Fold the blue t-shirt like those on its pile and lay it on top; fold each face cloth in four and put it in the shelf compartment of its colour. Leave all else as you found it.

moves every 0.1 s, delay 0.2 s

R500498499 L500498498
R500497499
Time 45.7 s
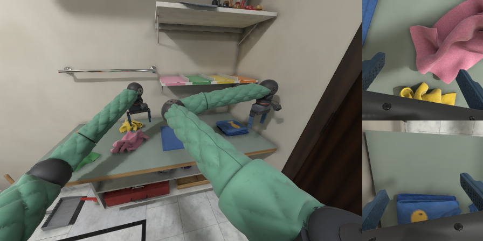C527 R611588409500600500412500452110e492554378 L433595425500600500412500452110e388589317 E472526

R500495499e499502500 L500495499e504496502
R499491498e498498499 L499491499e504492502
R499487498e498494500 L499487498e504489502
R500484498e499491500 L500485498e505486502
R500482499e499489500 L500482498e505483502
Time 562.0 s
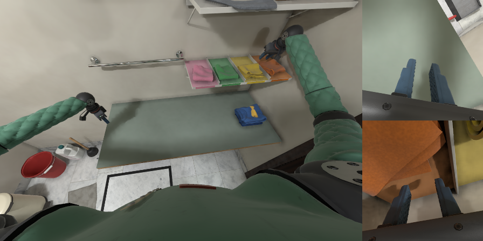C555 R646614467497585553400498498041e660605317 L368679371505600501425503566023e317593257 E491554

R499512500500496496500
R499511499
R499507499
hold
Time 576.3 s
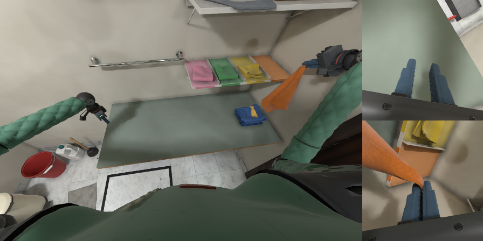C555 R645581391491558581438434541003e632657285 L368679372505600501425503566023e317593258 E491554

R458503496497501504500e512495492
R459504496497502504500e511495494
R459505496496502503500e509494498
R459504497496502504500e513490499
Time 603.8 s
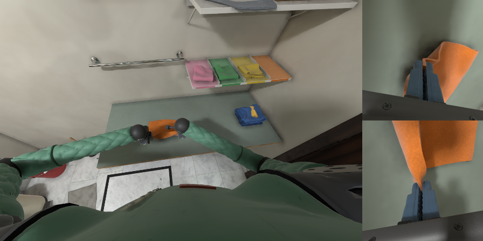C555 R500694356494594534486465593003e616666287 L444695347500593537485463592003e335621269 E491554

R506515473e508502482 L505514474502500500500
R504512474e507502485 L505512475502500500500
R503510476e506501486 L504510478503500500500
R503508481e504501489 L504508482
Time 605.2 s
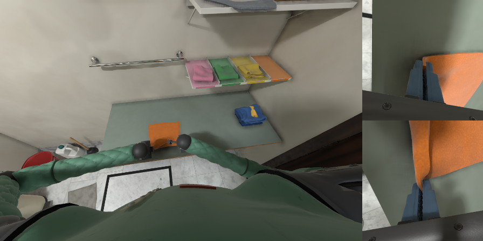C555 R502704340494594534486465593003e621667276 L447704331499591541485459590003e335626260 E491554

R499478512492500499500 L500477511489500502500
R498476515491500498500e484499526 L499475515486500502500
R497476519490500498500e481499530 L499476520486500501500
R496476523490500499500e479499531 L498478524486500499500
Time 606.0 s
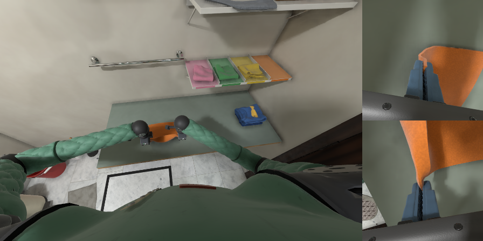C555 R499689353497599513485487598003e609667293 L444690344498599512485488598003e337618278 E491554

R497497529492500499500e479496525 L496497530487500498500
R497499530492500499500e479495525 L495499531487500498500
R497503529492500499500e479495524 L496503530488500498500
R497506529491500499500e480493525 L497507529488499498500
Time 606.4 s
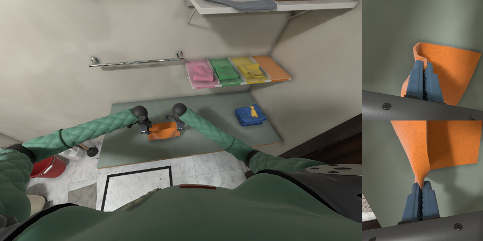C555 R498688364499600502485498599003e603666300 L443688355501600495485505599003e341617285 E491554

R497511527491500499500e488486532 L498511526488499498500
R497513527491500499500e495477540 L497514524488500498500
R498517525491500499500e496476538 L497518523488501498500
R499520521491500499500e488485527 L497520520487500499500
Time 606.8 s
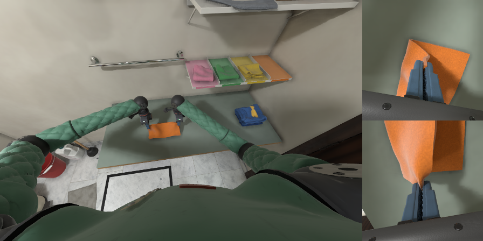C555 R496692377502599487485513598003e596660315 L441692369505597475485526595003e350619296 E491554

R499521516492500499500e483493517 L498522516488500499500
R499520511493500499500e485492516 L499522512489500498500
R500515507494500499500e491490517 L499517507492500499500
R500511505496500500500e493491515 L500512504494500499500
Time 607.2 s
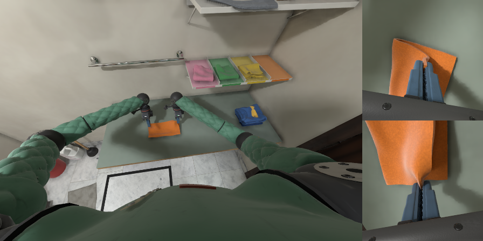C555 R495701385504597475485525596003e592655322 L439701376508590458486543589003e360622303 E491554

R500506502498500500500e494495509 L500506501
L501500499499500500500
L501498499
hold
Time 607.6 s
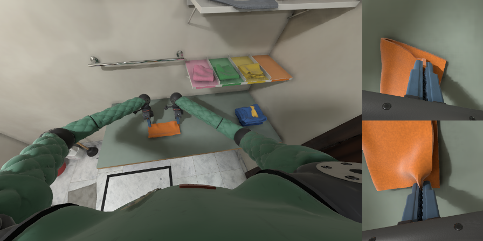C555 R495705387505595470485530594003e592653325 L439706378509587451487550586003e363624305 E491554

R501499499499500500519 L501499499500500500519
hold
hold
hold
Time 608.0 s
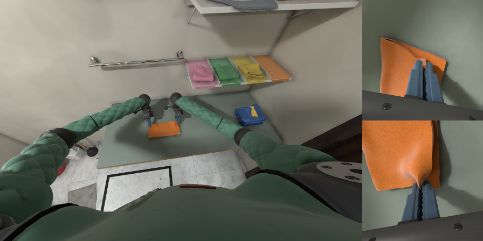C555 R495705387505595470485530594003e592653325 L439706378509587451487549586003e363624306 E491554

hold
hold
hold
R500493503502500501500 L499492505501500501500
R499487507503499501500 L497485511503500502500
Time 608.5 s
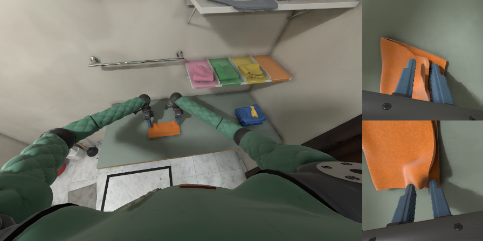C555 R495705387505595469485531594022e592653325 L439706378509587451487550586022e363624305 E491554

R499482508506496502500 L494480513506498501500
R498481505510492503500 L490479510510495500500
R497484503511489504500 L486479507511494500500
R495488501509488504500 L484482503510494501500
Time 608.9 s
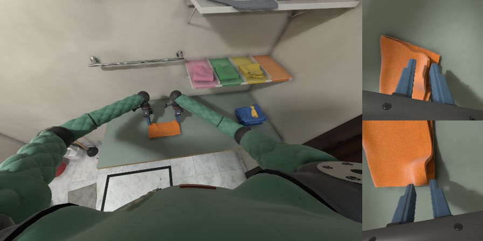C555 R494699390503598478479522595022e594651326 L436699383509591459484542589022e359621304 E491554

R493491500506487503500 L483485501508493502500e484490491
R492493498504485501500 L481487499506492502500
R490495496503484501500 L479487500505493502500
R488495495502485501500e493493511 L478488499504493502500
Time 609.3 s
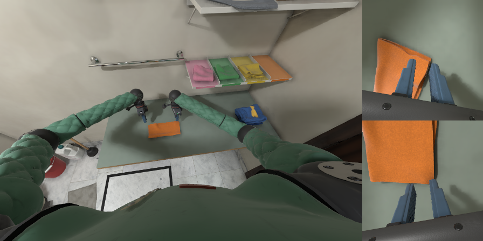C555 R491696391502599488463512592022e596649328 L430694384510595470475531592022e352617300 E491554

R487494493502485501500e492493511 L477488499504493502500
R486494492502484501500e490494510 L475488499504492502500
R484496490502484501500e488496508 L475490499504492502500
R482496491502484501500e486495509 L473491498504492502500
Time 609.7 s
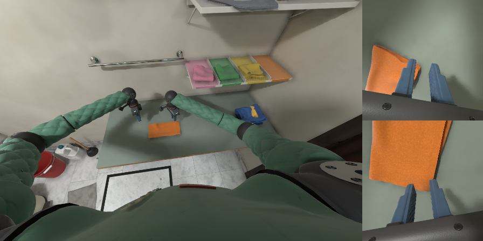C555 R486694388504600492443509582022e595647331 L420689384510597477465525590022e345613294 E491554

R481497491502484501500e486496509 L473491497504493502500
R482497491502485501500e486496509 L475491497504493502500
R483498491501485501500 L476493496504493502500
R483498492501484501500 L477493495504493502500
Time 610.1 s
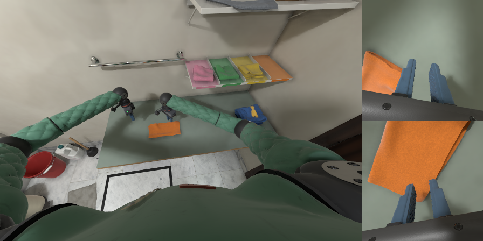C555 R477693385504600496424506565022e591645335 L408686383510598485453518586022e337609286 E491554

R482499492501484500500 L476494494503493502500
R481500491500485499500 L477493494502493501500
R481500491500484499500 L477492494502493501500
R480501491500484500500 L477492494503494502500
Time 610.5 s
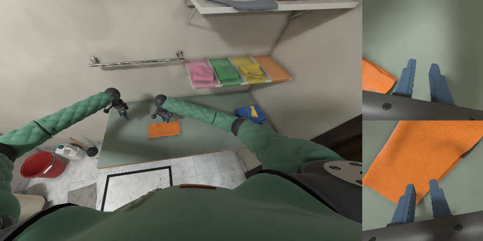C555 R470694382505600498411505546022e586643338 L398684381509599490444513582022e331606278 E491554

R479502491500484500500 L479493494503494502500
R479503490500484499500e476494510 L478492493502494501500
R477503490500484499500e474493510 L477492492502493501500
R476503490500484499500e473495509 L476493491502493501500
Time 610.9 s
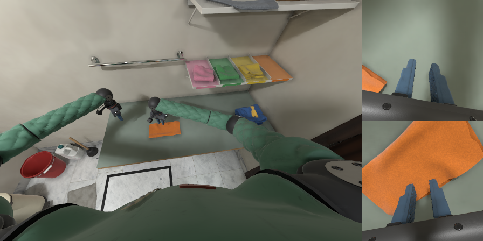C555 R462695378506600499404506527022e581642340 L389682379508600494438509578022e328603273 E491554

R476505490500484500500e473497507 L477494491503493501500
R477504491500485500500e474496506 L478494491502494502500
R479504491500486500500 L480495491502494502500
R481504491500487500500 L484497492502495501500
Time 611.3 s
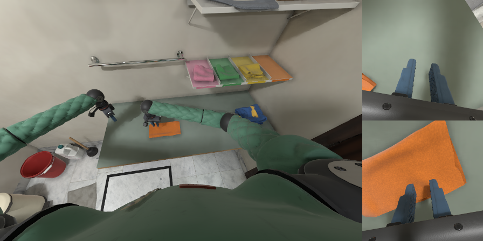C555 R451697374508600501400508501022e570640344 L378679376506600498429506571022e323598264 E491554

R485504492500490499500 L486498493502496501500
R489501494500493500500 L490498495501497500500
R495500497500496500500
L499498499
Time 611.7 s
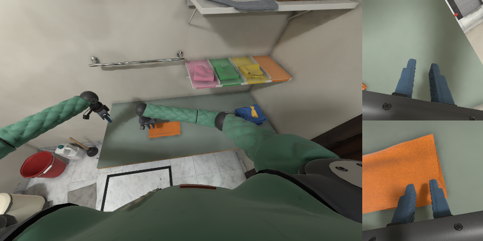C555 R444699371508600502401509486022e564639345 L372679373505600501425503566022e320596259 E491554

hold
R501499499
R500499499500500500522
R499503499
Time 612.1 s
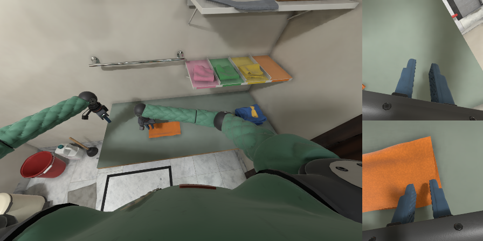C555 R443700371508600502402509485022e563639345 L371679373505600501425504566022e320596259 E491554

R498508499
R497513498500500499500
R497515499
R499516499
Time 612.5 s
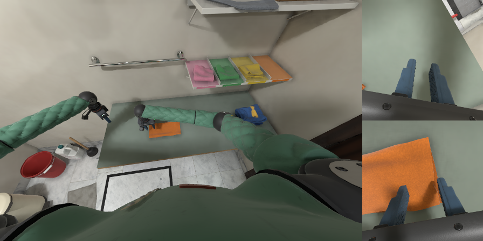C555 R443702371509600502402509485044e562640345 L371679373506600501425504566022e320596259 E491554

R501515499
R502512499
R502507500e493499501
R501503499
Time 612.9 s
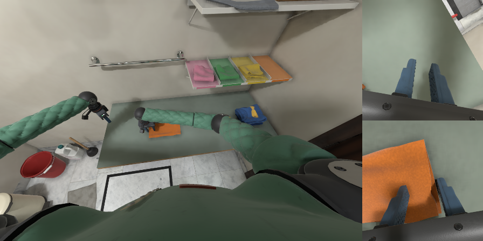C555 R442709371510600501402510485044e560642343 L372679373506600501425504566022e320596259 E491554

hold
R501502499500500500500
hold
R502502499500500500492
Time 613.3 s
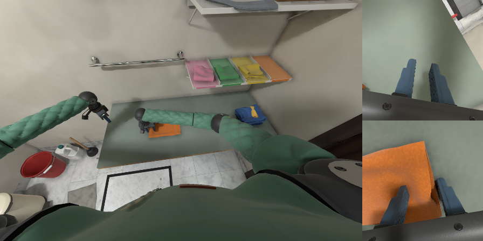C555 R442710371510599502402510485044e560641343 L371679373506600501425503566022e320596259 E491554

R503501500
R504501500500500501492
hold
R503501499500500501492
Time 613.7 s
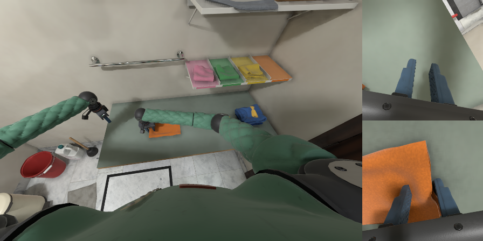C555 R442710372511599502402511485030e560641343 L371679373506600501425504566022e320596259 E491554

hold
R501502498500500501492
hold
R500502498500500501493
